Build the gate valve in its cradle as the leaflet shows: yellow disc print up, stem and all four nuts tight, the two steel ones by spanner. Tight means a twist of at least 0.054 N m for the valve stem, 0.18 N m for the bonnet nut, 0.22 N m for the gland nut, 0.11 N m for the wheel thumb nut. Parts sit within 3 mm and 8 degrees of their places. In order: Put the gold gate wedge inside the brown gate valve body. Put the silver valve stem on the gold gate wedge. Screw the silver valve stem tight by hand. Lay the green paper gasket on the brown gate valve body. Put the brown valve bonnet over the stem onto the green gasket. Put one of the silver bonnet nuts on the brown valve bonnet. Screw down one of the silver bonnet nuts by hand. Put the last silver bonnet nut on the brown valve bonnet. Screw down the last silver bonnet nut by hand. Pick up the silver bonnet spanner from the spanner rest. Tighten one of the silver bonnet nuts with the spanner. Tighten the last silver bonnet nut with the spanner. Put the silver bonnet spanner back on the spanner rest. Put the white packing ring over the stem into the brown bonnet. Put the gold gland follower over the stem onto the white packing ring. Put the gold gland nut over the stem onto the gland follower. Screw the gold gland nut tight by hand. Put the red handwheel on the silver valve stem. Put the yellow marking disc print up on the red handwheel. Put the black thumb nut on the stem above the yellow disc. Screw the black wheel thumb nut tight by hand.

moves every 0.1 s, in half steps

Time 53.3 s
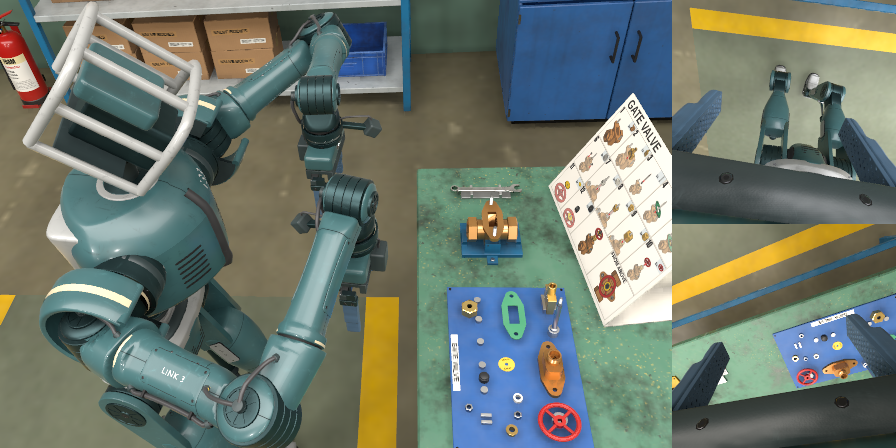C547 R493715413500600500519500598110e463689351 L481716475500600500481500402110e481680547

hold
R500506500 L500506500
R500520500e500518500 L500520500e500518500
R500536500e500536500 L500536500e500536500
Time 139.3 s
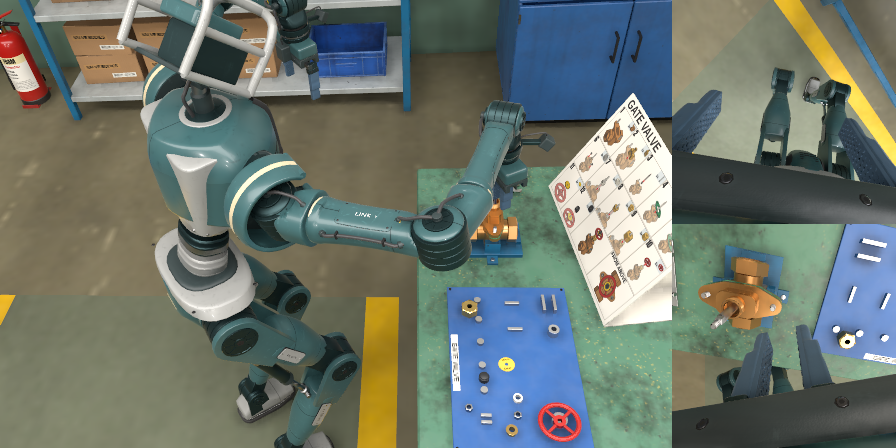C547 R565753495505600502537500407024e526703428 L461730582500600500554500416110e411694635

R494538394502466496500
R492536396502468496500
R494538400502468496500
R496540400502466498500
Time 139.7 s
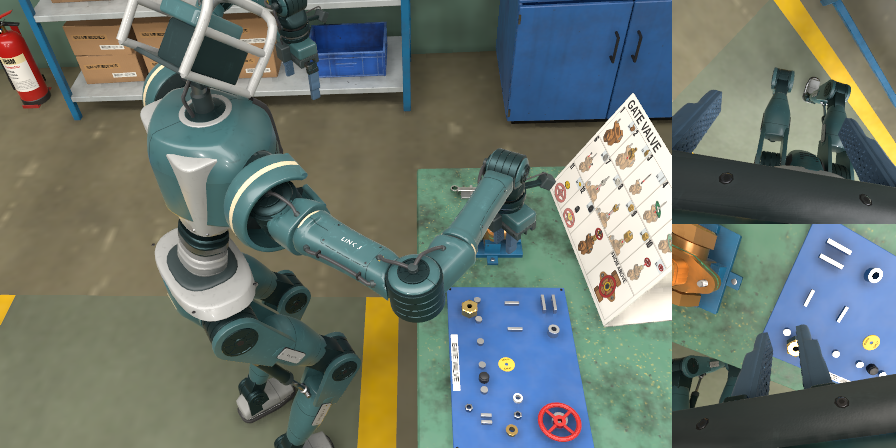C547 R564762473508600506558500419024e513710410 L461730582500600500554500416110e411694635

R496540398502466498500
R494538396502468496500
R494538398502468496500
R496538402502466498500
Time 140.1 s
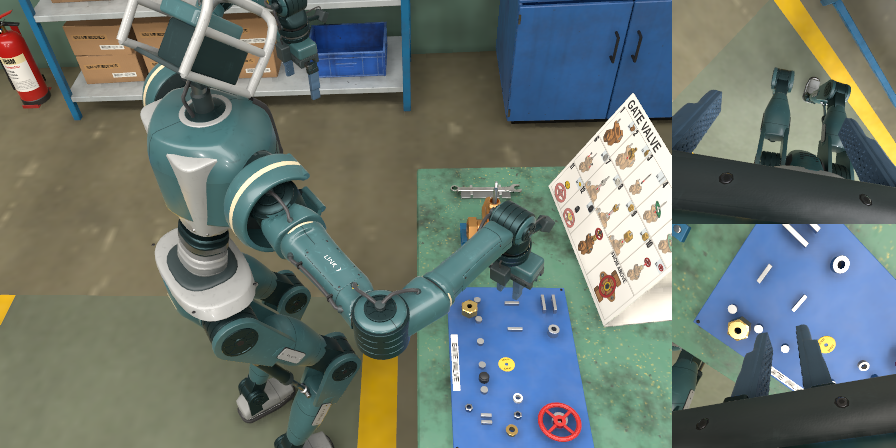C547 R563770451508599509577500436024e499715399 L461730582500600500554500416110e411694635

R497538404502466498500
R496536402502466498500e453520480
R494536398504466498500e459516481
R496536398504466498500e468512487
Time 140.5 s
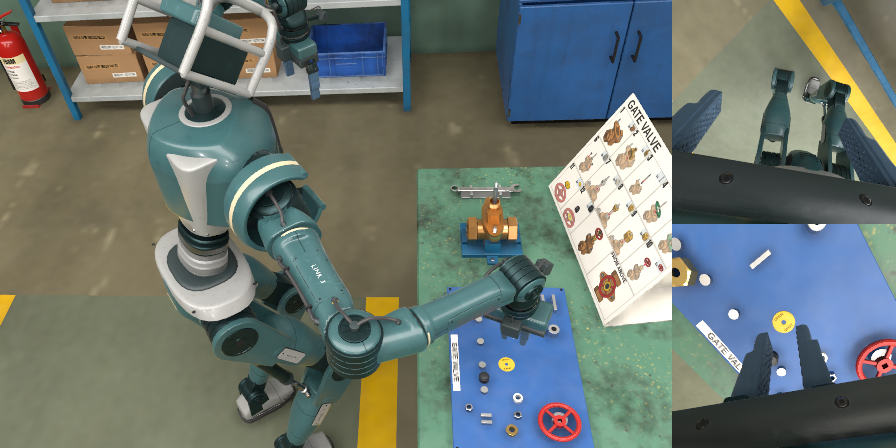C547 R563778429506599514590500457024e489718394 L461730582500600500554500416110e411694635

R494538398502468498500
R496538400504468498500
R495542404504468500500
R493542418502472500500
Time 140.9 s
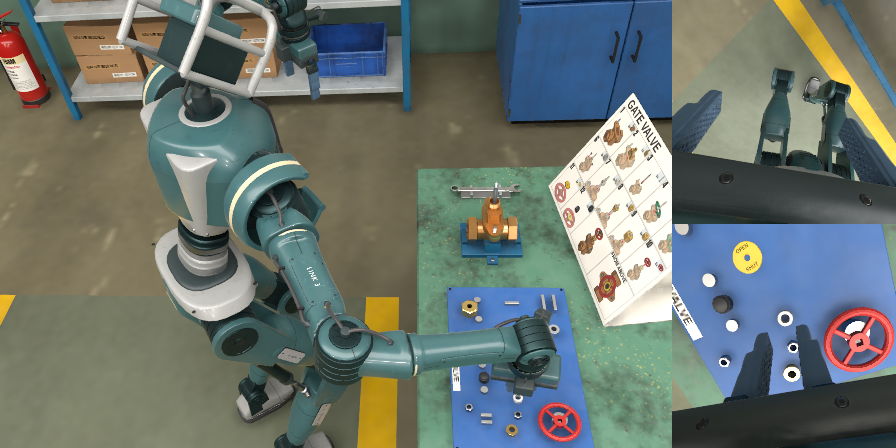C547 R562787408503598518598501480024e486719392 L461730582500600500554500416110e411694635

R496540454500482498500
R500536488
R500522502
hold
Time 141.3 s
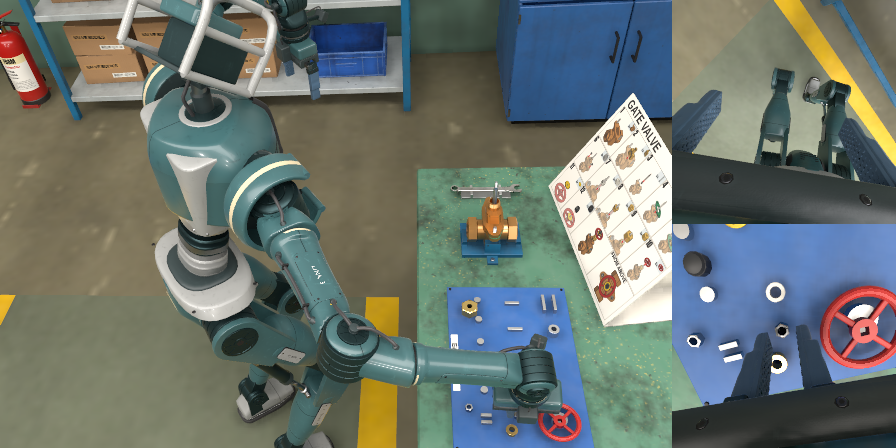C547 R561794402503598519599500488024e488719393 L461730582500600500554500416110e411694635

hold
R500500500
R500502500
R498510502
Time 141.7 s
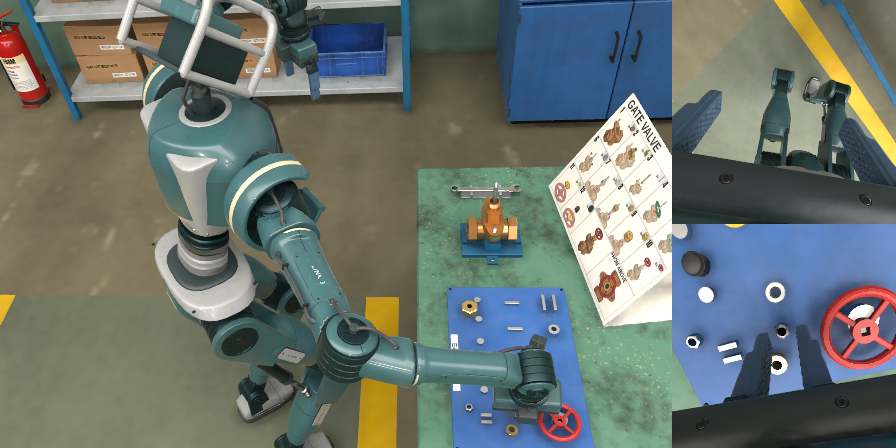C547 R561795402503598519599500487024e488719393 L461730582500600500554500416110e411693635

R498516504500502500500
R498518506
R498516506e504506502
R500510504e500506500
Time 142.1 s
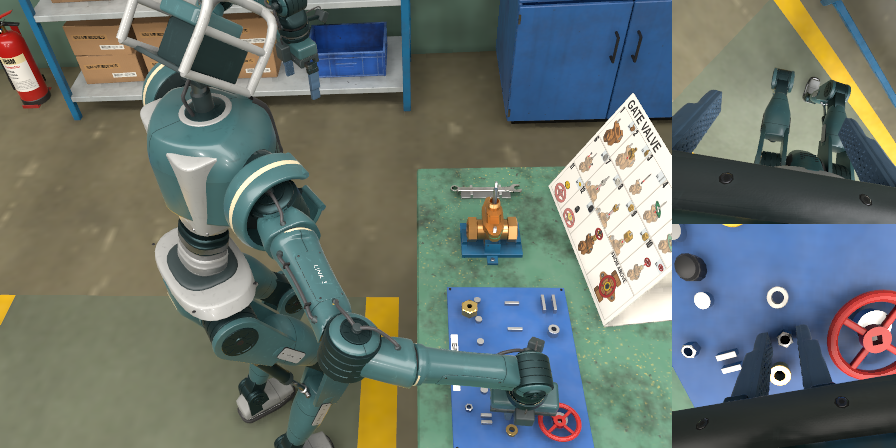C547 R561798403503598519599500487024e488719393 L461730582500600500554500416110e411693635

hold
hold
R500498500500500500476
hold
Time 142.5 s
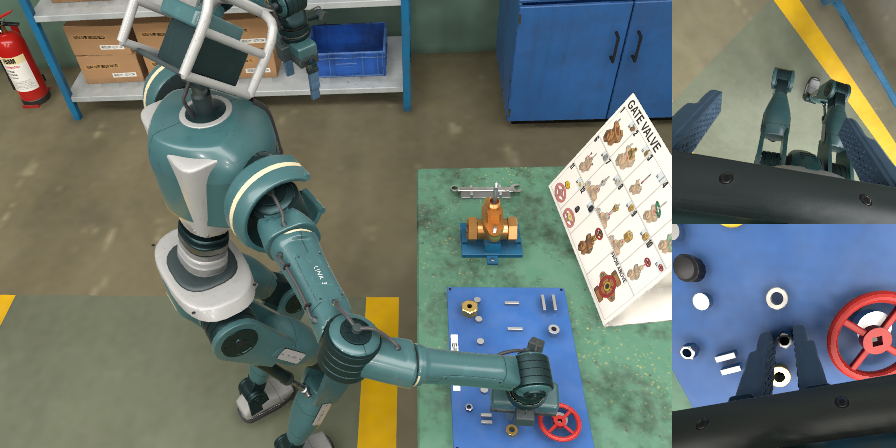C547 R561798403503598518599500487014e488720393 L461730582500600500554500416110e411694635

hold
hold
R500498500
R500488500
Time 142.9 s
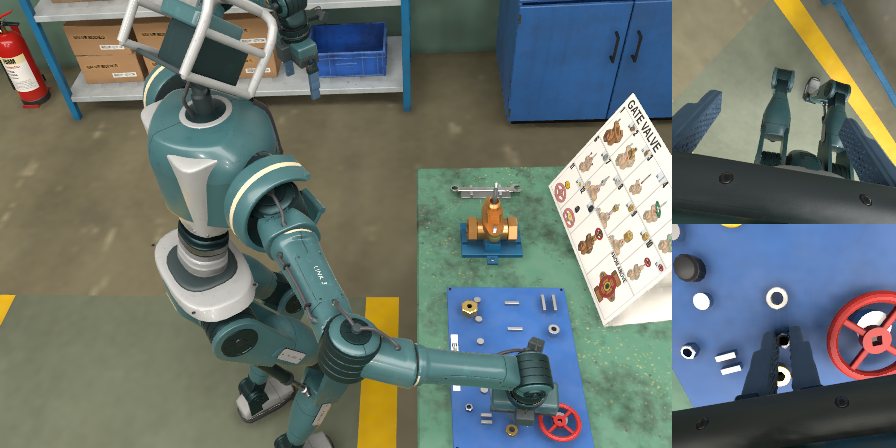C547 R561798403503598518599500487012e488720393 L461730582500600500554500416110e411694635

R500476500
R500472498
R498476498
R498486500
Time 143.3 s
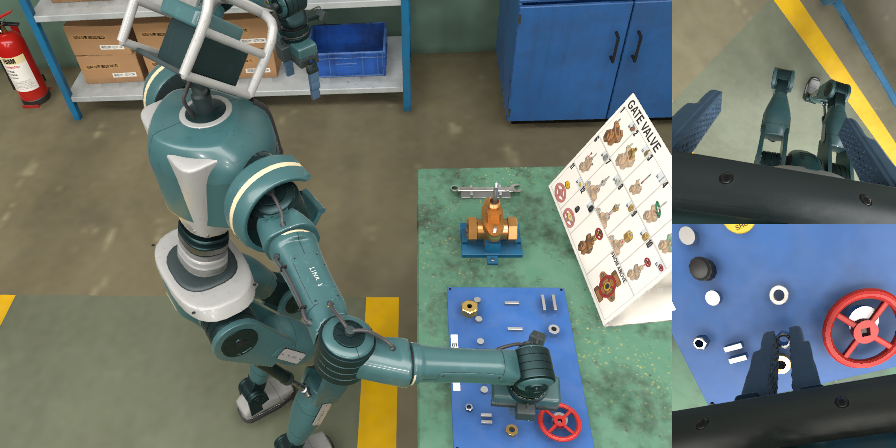C547 R560792403503598518599500486012e486720392 L461730582500600500554500416110e411694635

hold
hold
hold
hold
R502484508
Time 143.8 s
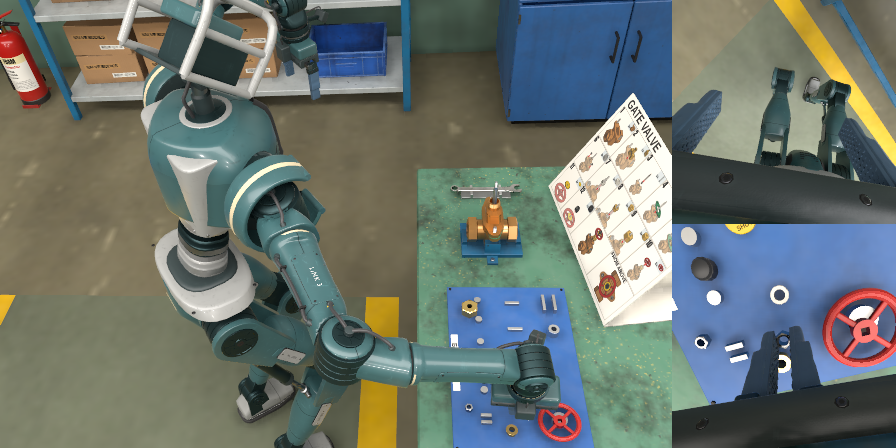C547 R560792403503598518599500486012e486720392 L461730582500600500554500416110e411694635

R503470522
R504470554500498500500
R505476586
R508478604
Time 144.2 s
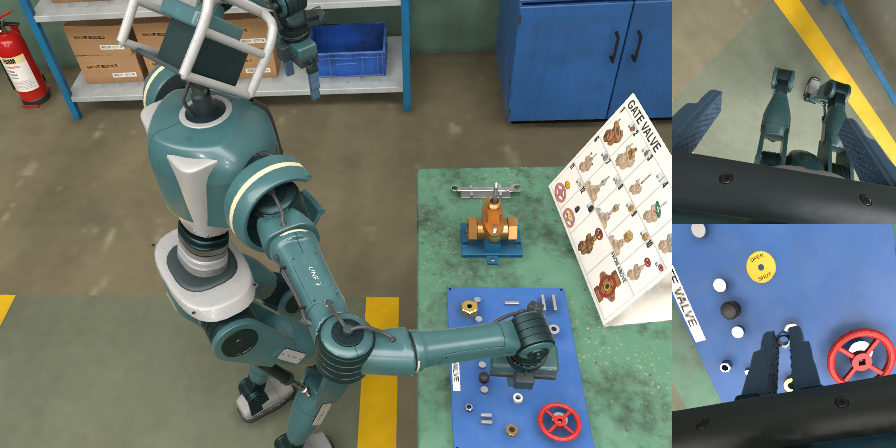C547 R561786417503598518599500487012e487719392 L461730582500600500554500416110e411694635

R506478608502498500500
R506478608
R506478608500498500500
R506480610500498502500
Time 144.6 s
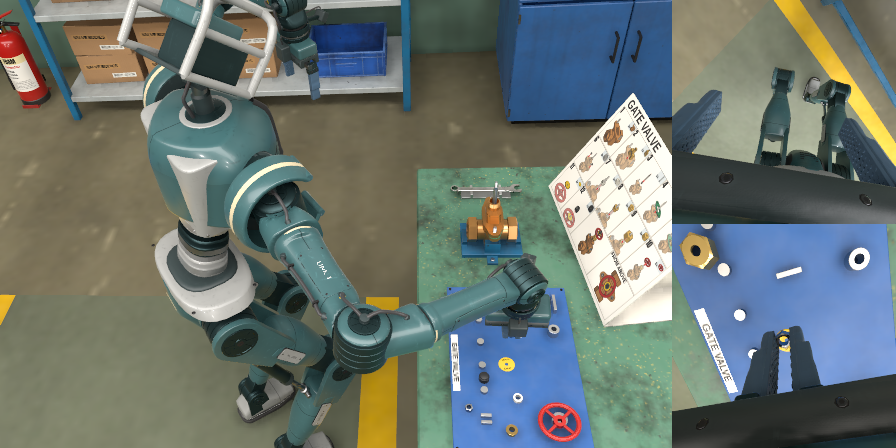C547 R562781440502598518599500489012e493717395 L461730582500600500554500416110e411694635

R506480610
R504478608502498500500
R502476608
R504476606500498500500e556478542 Le500498500
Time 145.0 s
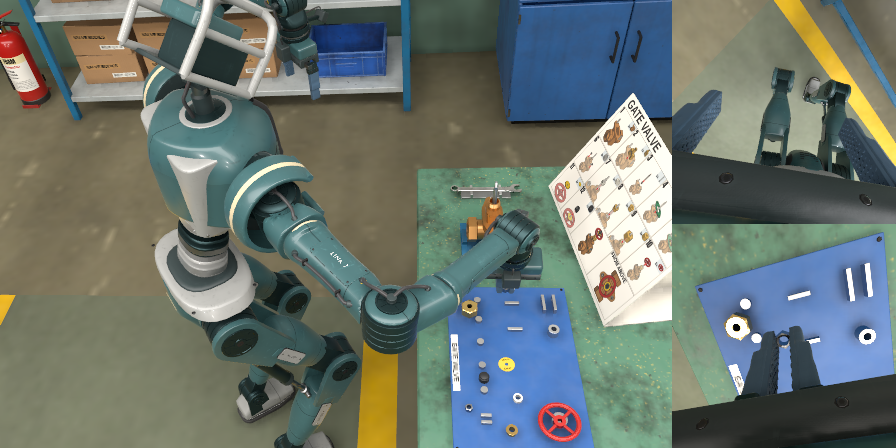C547 R563776464502598519599500490012e504715402 L461730582500600500554500416110e411694635

R504478606500498500500
R506478606
R504484608500498500500
R508480608
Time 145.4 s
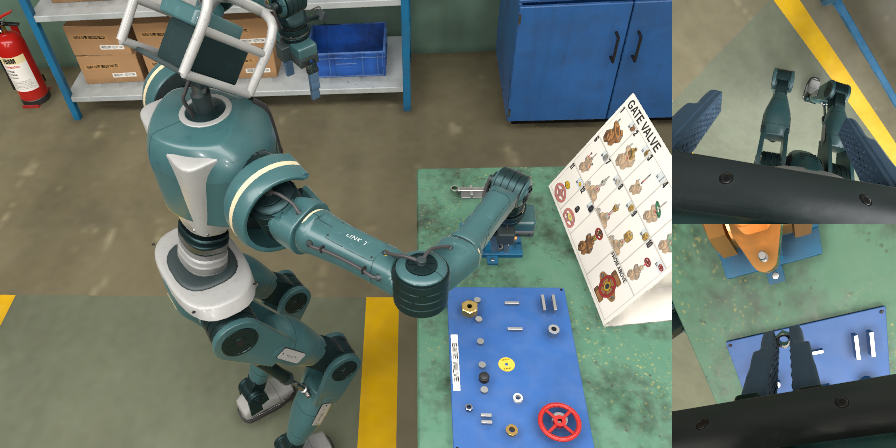C547 R564772487502598518600500491012e517710414 L461730582500600500554500416110e411694635

R508482602500498500500
R505496580502498500500
R502512552
R499520524e511494520
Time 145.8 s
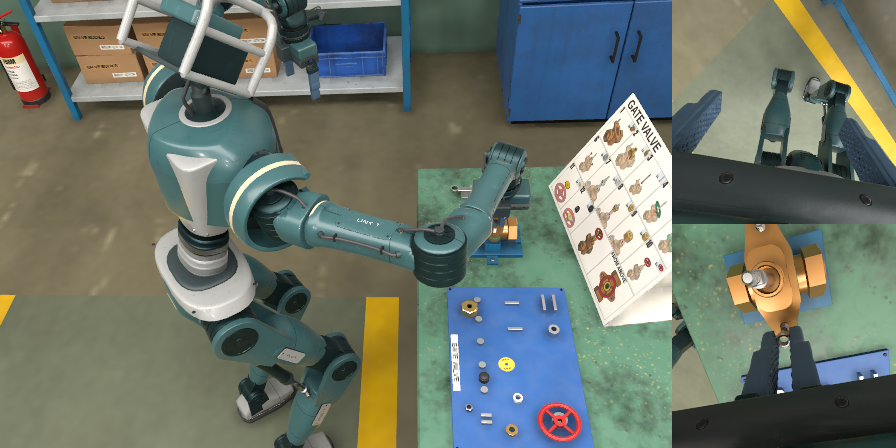C547 R564772502501598519600500492012e526708427 L461730582500600500554500416110e411694635

R500520506e504498508
hold
R500504498
hold
hold
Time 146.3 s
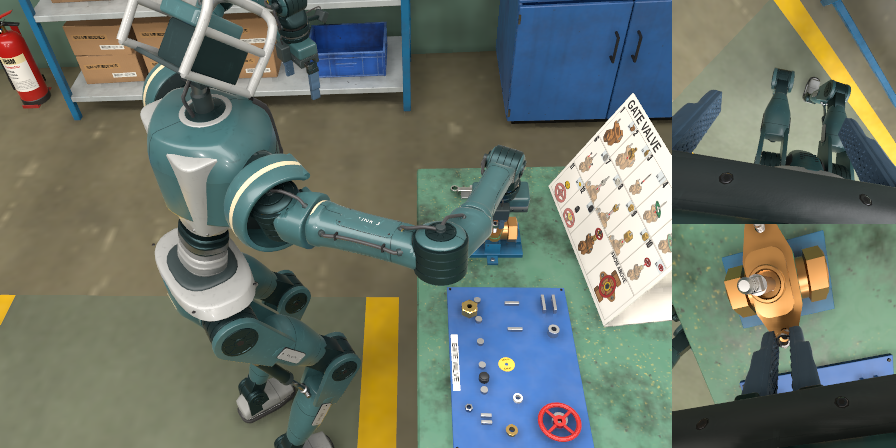C547 R564774503501598519600500492012e526708428 L461730582500600500554500416110e411694635

R500502500
R500504500
R500506500
R502504500
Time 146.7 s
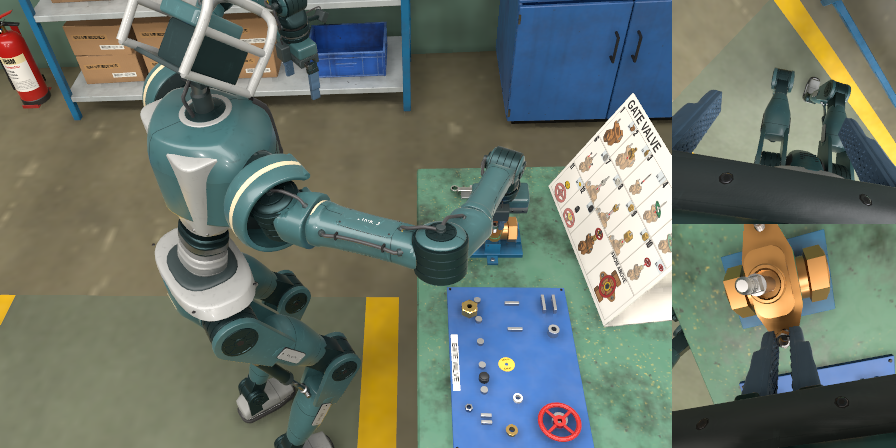C547 R564775503501598519600500492012e526708428 L461730582500600500554500416110e411694635

R502504500
hold
R500502500
hold
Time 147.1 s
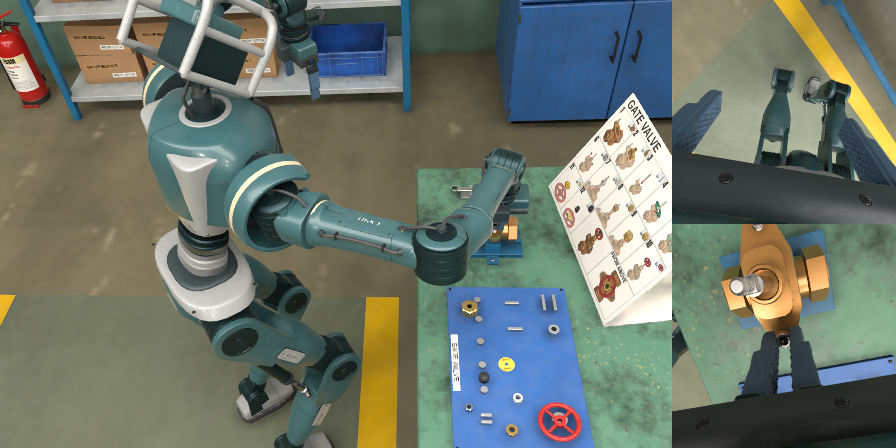C547 R564776503501598519600500492012e526708428 L461730582500600500554500416110e411694635

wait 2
R500502500
R500506502
R500508502
R500508500500506500500
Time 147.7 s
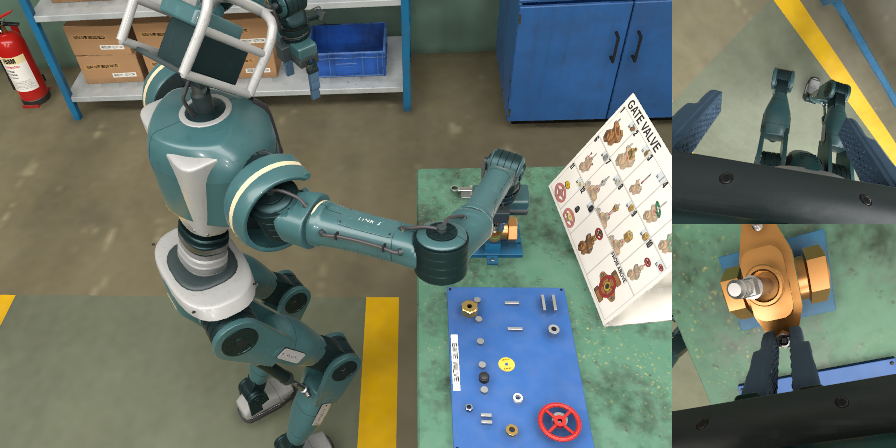C547 R564777503501598519600500492012e526708428 L461730582500600500554500416110e411694635

R500504500500542508500
R500502500501582516500
R500500500503602520500
R498500500503606522500e500492502
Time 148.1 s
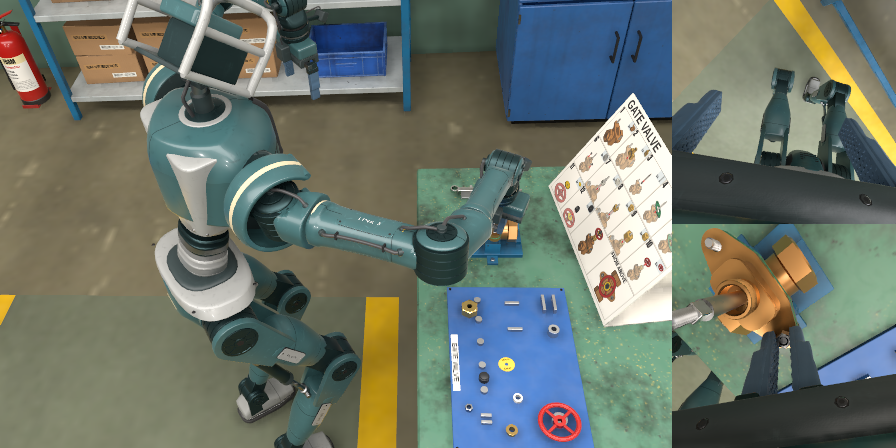C547 R565777503503598518583508445012e526709428 L461730582500600500554500416110e411694635

R498500502505604524500
R500500502505604524500
R500500502503604522500
R500502500503604522500
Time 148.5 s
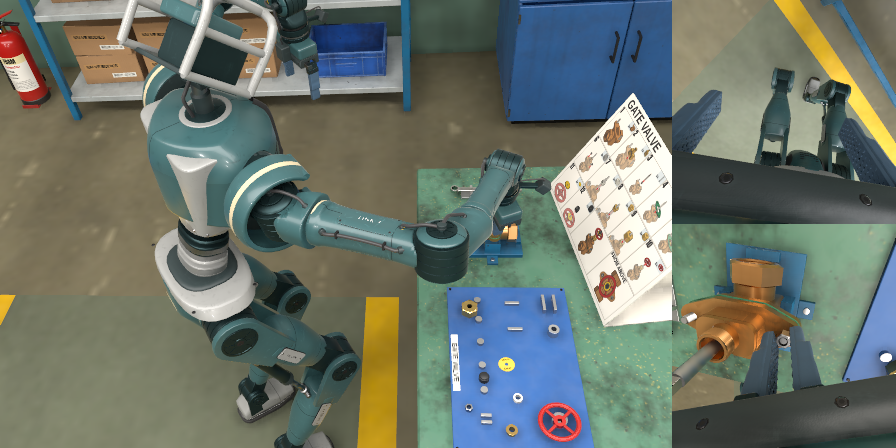C547 R565777503501598518518518403013e527708429 L461730582500600500554500416110e411694635

R500502500505606522500e500496500
R500502500505606522500
R500502500503604520500
R500502500503604520500
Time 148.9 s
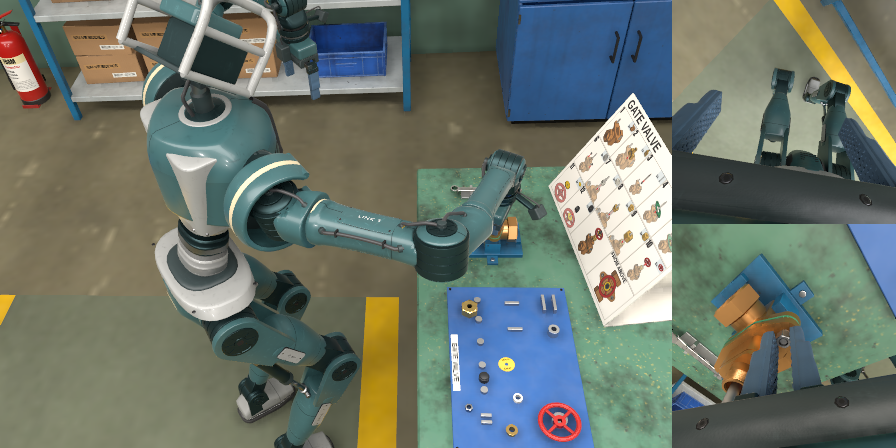C547 R565777502501598519442516420013e527707429 L461730582500600500554500416110e411694635

R500502500503604520500e500492502
R500502500503606520500
R500502500501606520500
R500502500501598520500
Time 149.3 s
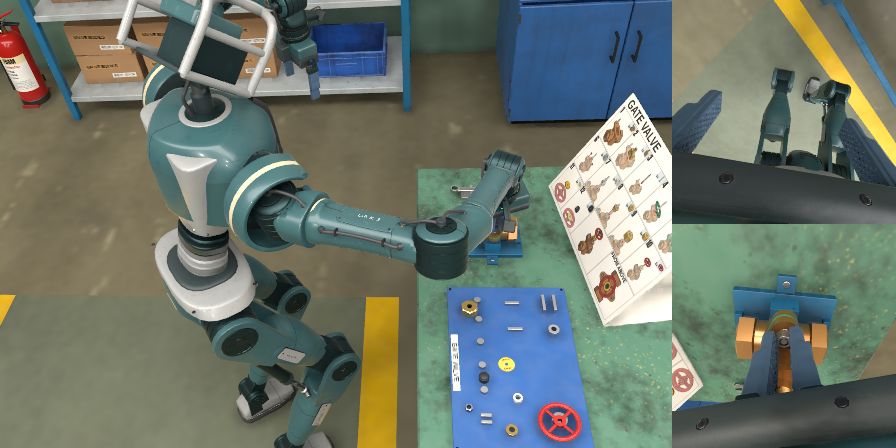C547 R565777502502598519401505486012e526706429 L461730582500600500554500416110e411694635

R500502502501560514500
R500500502500522506500
hold
hold
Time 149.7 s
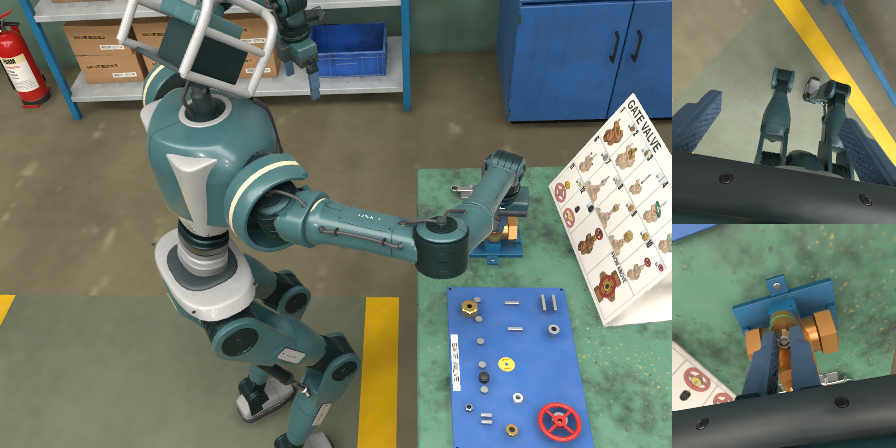C547 R564777502501598519401499513012e527706429 L461730582500600500554500416110e411694635

R500500500500500500514
R500500500500500498507
hold
R500500500
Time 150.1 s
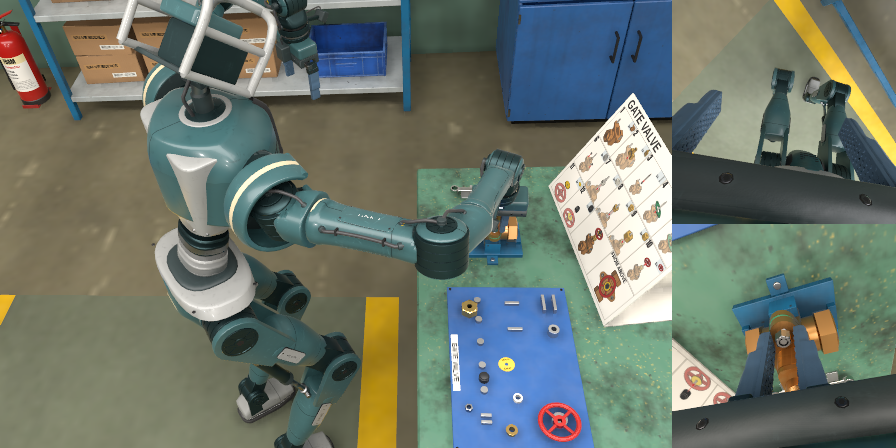C547 R564777502502598519401500513019e527706429 L461730582500600500554500416110e411694635

R500500500500492500500
R500500500500456492500
R500500500499416484500
R500502500497398480500e500500500
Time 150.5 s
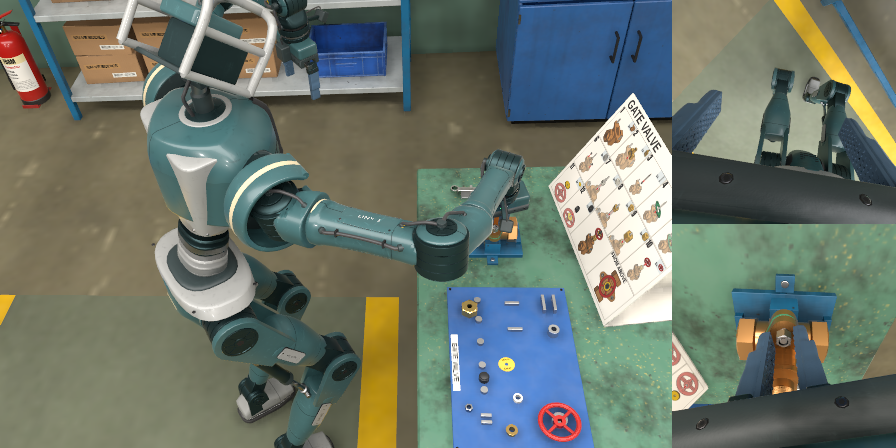C547 R565777502502598519404507471019e526706429 L461730582500600500554500416110e411694635

R500502500497394480500
R500500500497394480500
R500500498497394480500
R500500500499394480500
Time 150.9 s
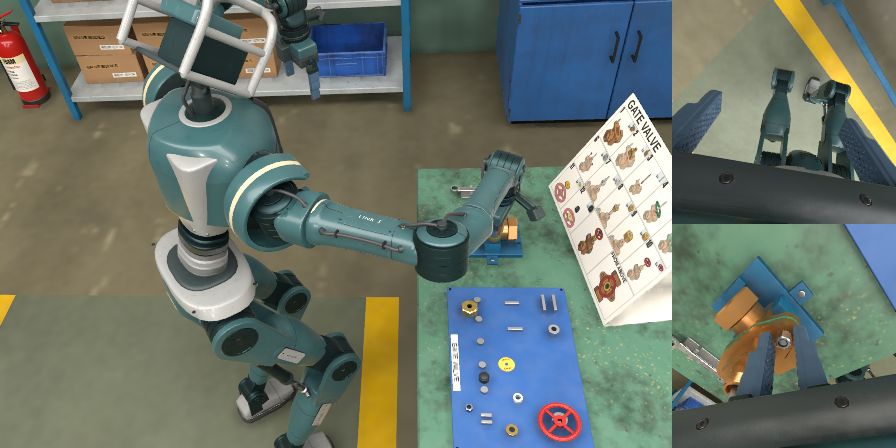C547 R565777502501598519455517412019e527707429 L461730582500600500554500416110e411694635

R498500502499394480500e500500500
R498500500499394480500
R500498500499394480500
R500502500497396480500
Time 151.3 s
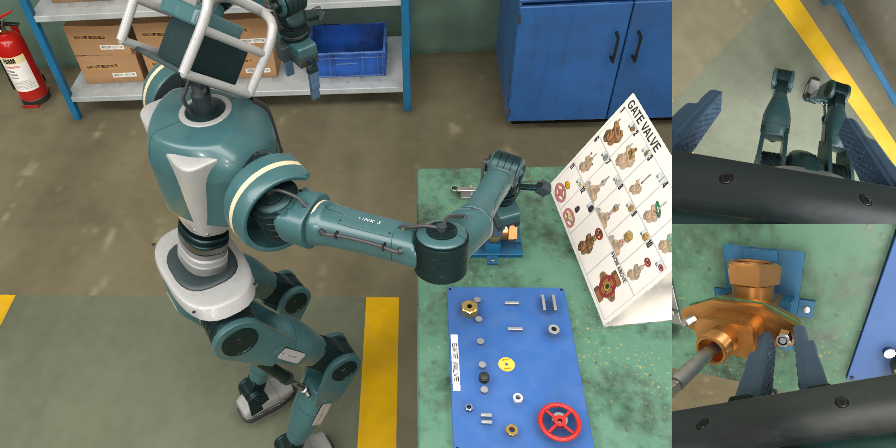C547 R565777503501598519533518407019e526708428 L461730582500600500554500416110e411694635

R500500500497396478500e500500500
R498500500499394478500
R500500500499394480500
R502502500497394480500
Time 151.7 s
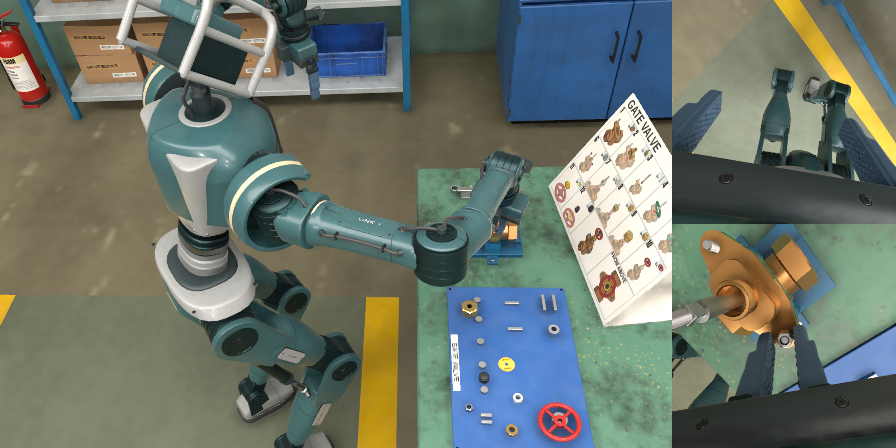C547 R564777503501598519591507459019e526709428 L461730582500600500554500416110e411694635

R502500500497394480500e500500500
R500498500497394480500
R500498500499394480500
R500500500499394480500
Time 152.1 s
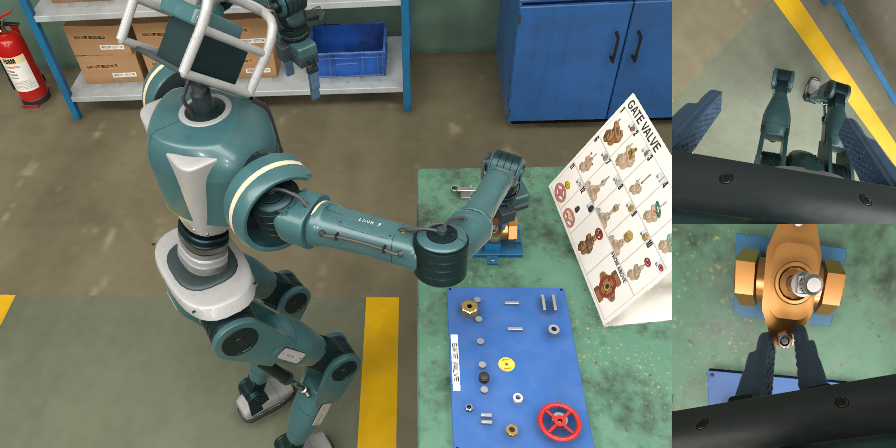C547 R564777503501598519593492536019e526709428 L461730582500600500554500416110e411693635

R500502500497394480500e500500500
R500500500497394478500
R500500502499396480500
R500500500499396480500e500502500
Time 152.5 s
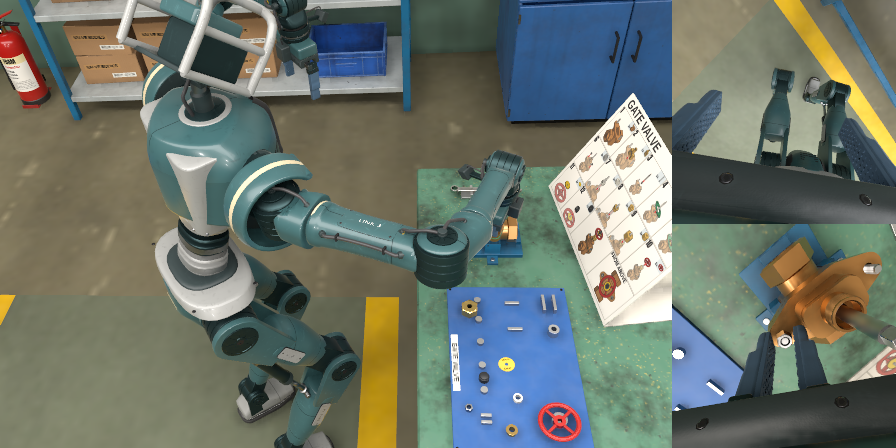C547 R564777502502598519538482591019e526710428 L461730582500600500554500416110e411693635

R500500500497394480500
R500500500497394480500
R500500500497400480500
R498502498500438488500
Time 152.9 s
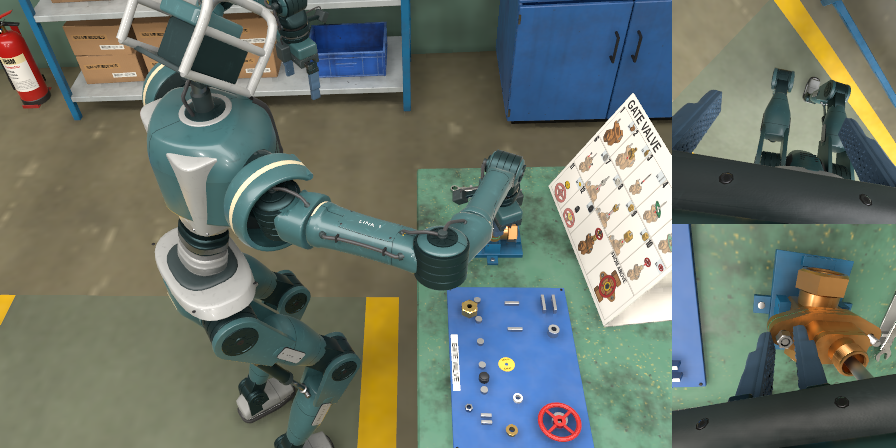C547 R564778502502598519465483592019e526711428 L461730582500600500554500416110e411693635

R498500500500478496500
hold
R502500500500500500490
hold
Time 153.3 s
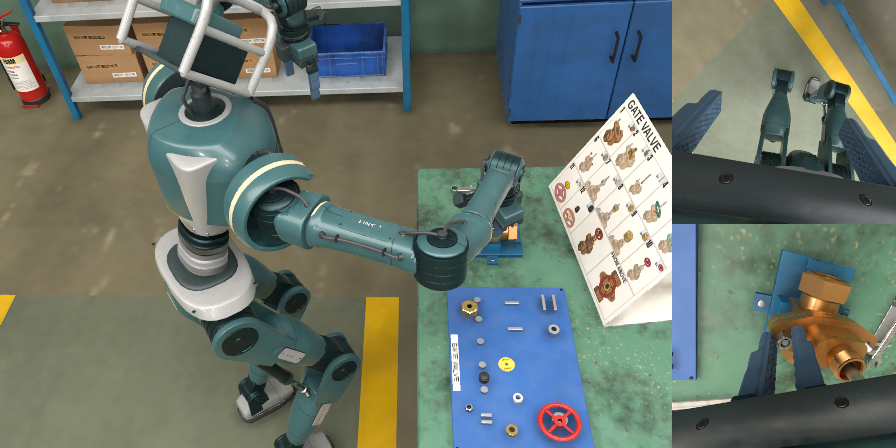C547 R564778502502598519461483590014e526711428 L461730582500600500554500416110e411693635

R500500500
hold
R500500500500508502500e500490502
R500500500500544508500
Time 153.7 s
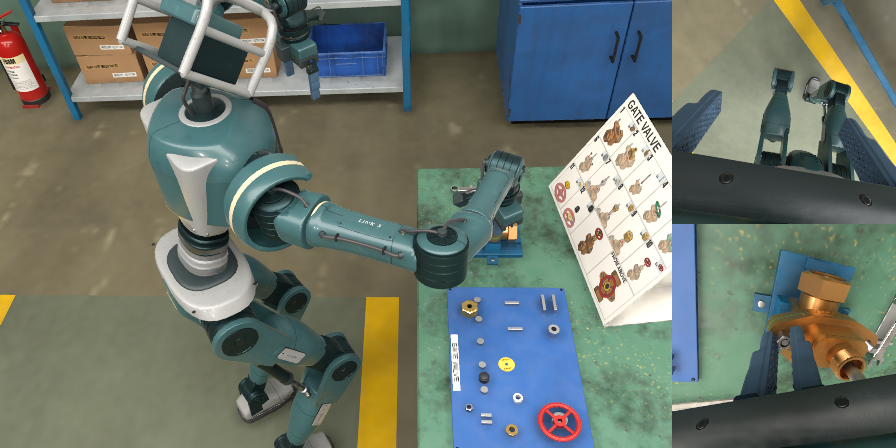C547 R564778502502598519467483593013e526710428 L461730582500600500554500416110e411694635

R500500500501584516500
R500500500503602520500
R500502500505606520500
R500502498505606520500
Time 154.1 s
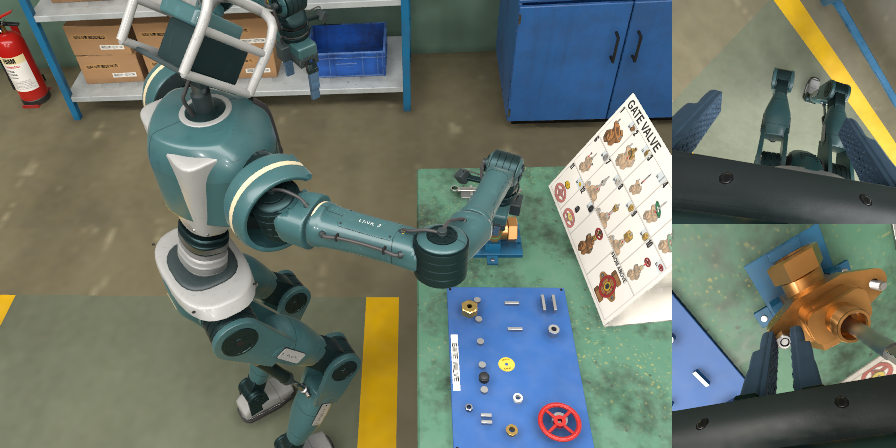C547 R564777502502598519542482589013e526710428 L461730582500600500554500416110e411694635

R500502498503606522500e500492502
R500502498503606522500
R500502498503606520500
R500502498501606520500
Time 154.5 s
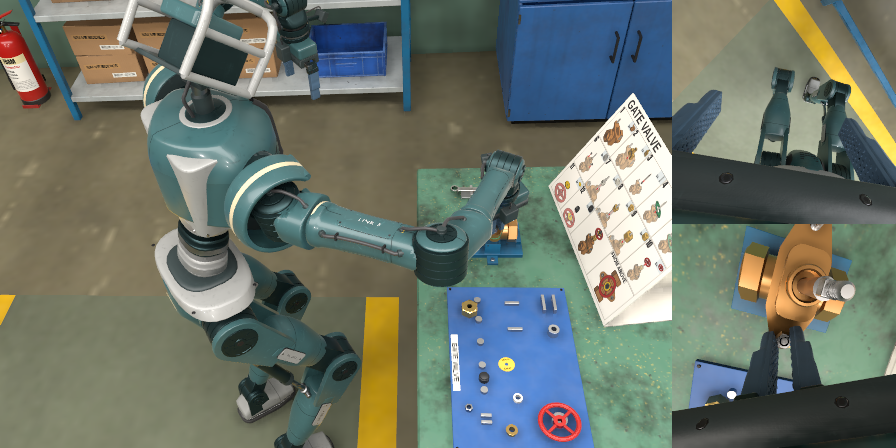C547 R564777503502598519594492532013e526709428 L461730582500600500554500416110e411694635

R500502498501604520500
R500500498501604520500
R500500498503606522500e500494500
R498500498503606522500
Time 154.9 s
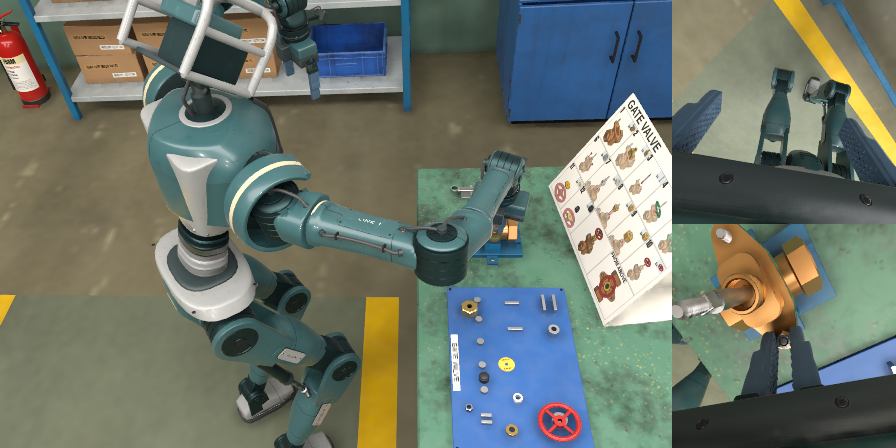C547 R564777503501598519589507456013e526709428 L461730582500600500554500416110e411694635

R498500498501606522500
R498500498501606522500
R498500500503606522500e500492502
R498500500503606522500
